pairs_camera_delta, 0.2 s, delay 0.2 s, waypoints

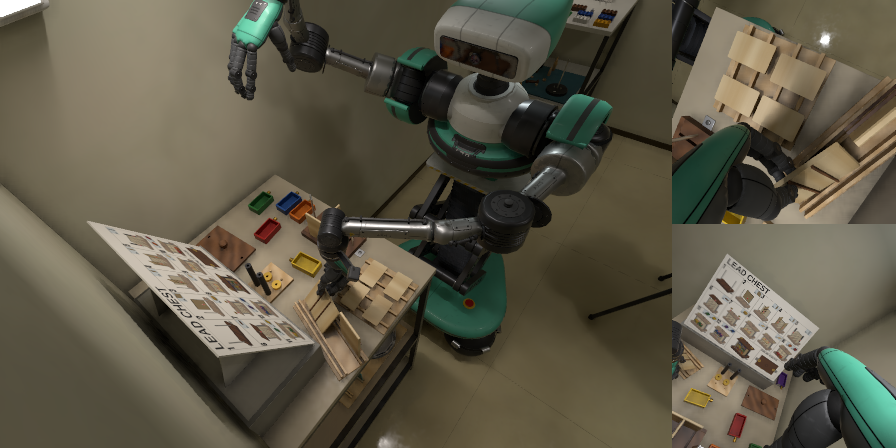R -129 -285 726, 9 62 78, -67 62 -41, 96, tips 15 -12 123, 21 106 124, 4 106 125, -13 107 122, -28 104 102. L -29 164 904, -53 70 47, -73 -9 -68, 2, tips 15 -37 124, 24 -54 126, 6 -54 125, -10 -43 56, -22 -42 51. Base. Camera 1672, -9 -62 -78

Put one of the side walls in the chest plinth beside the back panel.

R: position x=-1 y=+0 z=+0 rotation rx=-0.1 ry=+0.1 rz=-0.1 | L: position x=-1 y=-10 z=-12 rotation rx=-0.5 ry=+0.0 rz=+0.1 grip=-2 thumb thumb_x=+1 thumb_y=-9 thumb_z=-3 index index_x=-1 index_y=+6 index_z=-2 middle middle_x=-1 middle_y=+3 middle_z=-2 ring ring_x=+0 ring_y=+0 ring_z=+0 little little_x=+0 little_y=+0 little_z=+0 | base forward=+0 left=+0 turn_left=+0.0
